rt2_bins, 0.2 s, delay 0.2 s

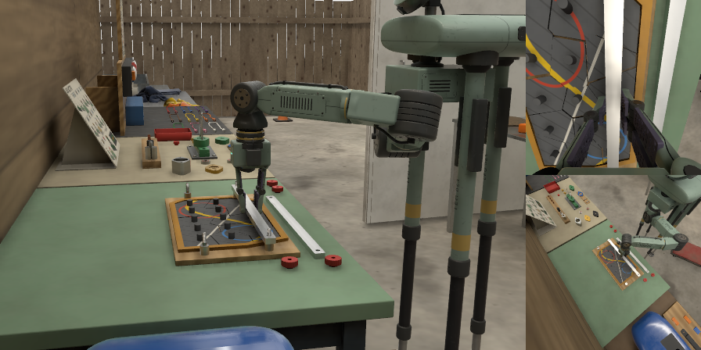R 629 119 48, 0 1 -100, -100 0 -1, 22. Base. Camera 864 1446 428, -19 -96 -22, -98 19 0

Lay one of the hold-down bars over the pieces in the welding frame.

0 128 128 128 128 128 128 168 128 128 128
